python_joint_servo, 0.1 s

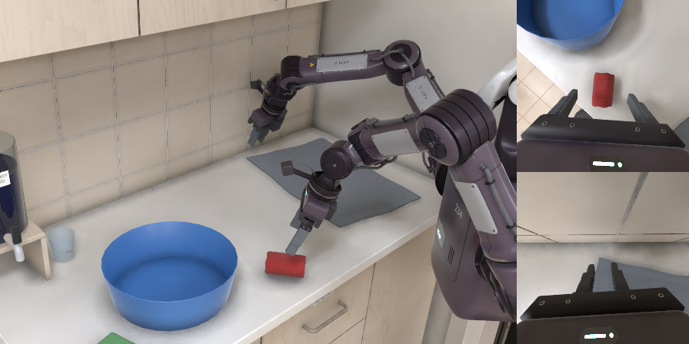R joints -26 125 2 74 -51 20 140, 526 -647 73, 31 -27 -91, -65 -76 0, 30. L joints 150 -5 -118 107 -46 27 17, 435 -86 111, 37 -4 -93, -12 -99 0, 93. Torso joints 642. Camera 527 1020 853, -1 -88 -47, -100 -2 5
right.servo_j([-0.462, 2.179, 0.028, 1.297, -0.884, 0.347, 2.441])
right.gripper.move(0.030)
left.servo_j([2.619, -0.089, -2.068, 1.863, -0.806, 0.466, 0.297])
left.gripper.move(0.093)
torso.move(0.642)

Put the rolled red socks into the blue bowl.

right.servo_j([-0.464, 2.180, 0.029, 1.296, -0.883, 0.348, 2.441])
left.servo_j([2.589, -0.097, -2.081, 1.871, -0.792, 0.423, 0.299])
left.gripper.move(0.090)
